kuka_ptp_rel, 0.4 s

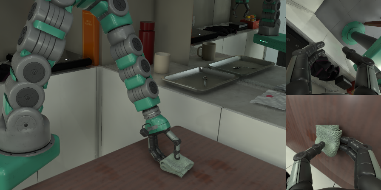R joints 41 9 -17 36 -17 -1 -86, 298 -610 793, -9 -49 -87, 15 85 -50, 37, tips 0 -30 145, 12 26 146, -12 24 147. L joints -23 4 3 22 -5 26 46, 500 50 1064, 0 -1 -100, -92 -39 1, 45, tips 0 32 145, 12 -30 147, -12 -30 146. Camera -721 -924 1387, 87 36 -33, 40 -92 5

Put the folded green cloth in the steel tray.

R: PTP_REL {A1 -0.37, A2 -0.19, A3 0.21, A4 0.02, A5 -0.11, A6 0.20, A7 -0.06}
R: GRIP(46.2)
R: SET_thumb({thumb_x 0.0, thumb_y 1.7, thumb_z -0.5})
R: SET_middle({middle_x 0.0, middle_y 0.8, middle_z -0.1})
L: GRIP(45.7)
